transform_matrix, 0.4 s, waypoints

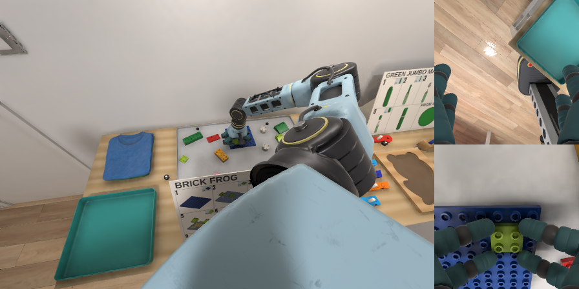R 353 -468 8, 0 0 -100, 61 79 0, 20, tips 19 -18 108, 19 18 108, -19 18 109, -19 -18 109. L 456 340 370, 0 0 -100, 0 -100 0, 112, tips 19 66 131, 19 -66 131, -19 -66 131, -19 66 131. Base. Head -48 55. Camera 102 -55 675, 38 -43 -82, -74 -67 0
right matrix: -0.791 0.612 -0.002 0.353 0.612 0.791 -0.002 -0.468 0.000 -0.003 -1.000 0.008; gripper: 0.020; thumb: 0.019 -0.018 0.108; index: 0.019 0.018 0.108; middle: -0.019 0.018 0.109; ring: -0.019 -0.018 0.109
left matrix: 1.000 0.000 -0.002 0.456 0.000 -1.000 0.000 0.340 -0.002 0.000 -1.000 0.370; gripper: 0.112; thumb: 0.019 0.066 0.131; index: 0.019 -0.066 0.131; middle: -0.019 -0.066 0.131; ring: -0.019 0.066 0.131
base: 0.000 0.000 0.000
head: -0.837 0.959

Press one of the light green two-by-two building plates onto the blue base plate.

right matrix: -0.796 0.606 -0.001 0.354 0.606 0.796 -0.004 -0.468 -0.002 -0.004 -1.000 0.009; gripper: 0.029; thumb: 0.019 -0.022 0.108; index: 0.019 0.022 0.108; middle: -0.019 0.022 0.109; ring: -0.019 -0.023 0.109
left matrix: 1.000 0.000 0.000 0.456 0.000 -1.000 -0.001 0.341 0.000 0.001 -1.000 0.370
